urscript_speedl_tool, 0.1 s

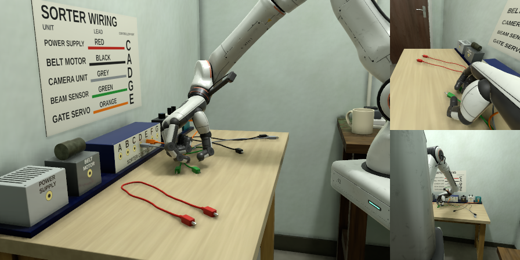R -10 281 926, 20 90 -38, -82 -6 -57, 10, tips 24 44 154, 25 89 157, 9 61 105, -14 57 94, -30 56 85. Base. Camera 303, -1 20 98, 100 3 0

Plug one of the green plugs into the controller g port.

speedl(in_tool([-0.011, -0.009, 0.057, 0.00, 0.00, 0.00]), a=5)
rq_move(236)
set_thumb([0.000, 0.000, 0.000])
set_index([0.000, 0.000, 0.000])
set_middle([0.000, 0.000, 0.000])
set_ring([0.000, 0.000, 0.000])
set_little([0.000, 0.000, 0.000])
set_base([0.000, 0.000, 0.00])
